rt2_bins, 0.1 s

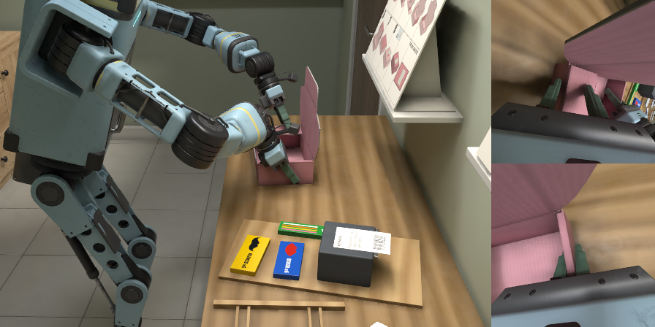R 538 -110 21, 55 0 -84, 0 -100 0, 10. L 546 109 80, 38 -46 -80, 0 -87 50, 45. Base. Camera 344 -1471 770, 4 89 -46, 100 -5 -1

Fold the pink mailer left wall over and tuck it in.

0 128 128 128 128 128 128 235 128 128 128 128 128 128 150 128 128 128
